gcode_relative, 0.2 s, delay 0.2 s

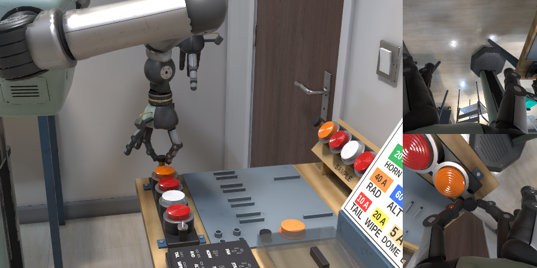R 342 7 74, 0 0 -100, -83 56 0, 21, tips 0 -20 145, 23 91 138, 0 19 147, -23 91 138. L 447 319 194, 0 0 -100, 0 -100 0, 126, tips 0 76 145, 23 -100 131, 0 -74 147, -23 -100 131. Base. Camera 305 -1280 646, 10 92 -37, 99 -11 1

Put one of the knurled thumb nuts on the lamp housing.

T1 G91 G1 X0.0 Y0.0 Z0.0 A0.0 B0.0 C0.0 S26.2
T1 M100 (thumb) 0.0 -6.9 1.8
T1 M100 (middle) 0.0 8.5 1.5
